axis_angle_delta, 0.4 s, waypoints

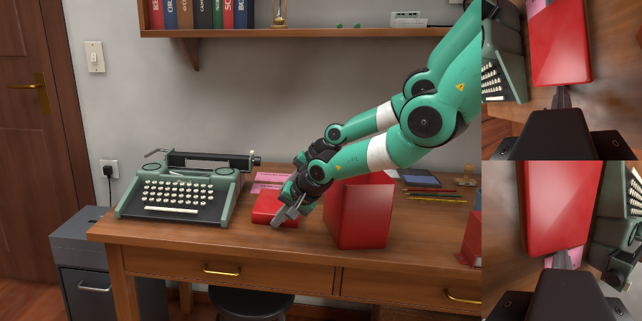R 487 -179 23, 61 12 -78, 77 15 62, 0. L 446 -1 22, 52 -27 -81, -85 -16 -49, 0. Base. Camera 205 765 497, 38 -85 -36, -92 -40 -1

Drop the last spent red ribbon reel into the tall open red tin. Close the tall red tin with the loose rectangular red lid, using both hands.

right position: -0.2 0.9 0.0; rotation: -0.04 1.00 0.06 0.1
left position: 0.2 -0.9 -0.1; rotation: -0.02 1.00 -0.10 0.4; gripper: 0.0
base: 0.0 0.0 0.0
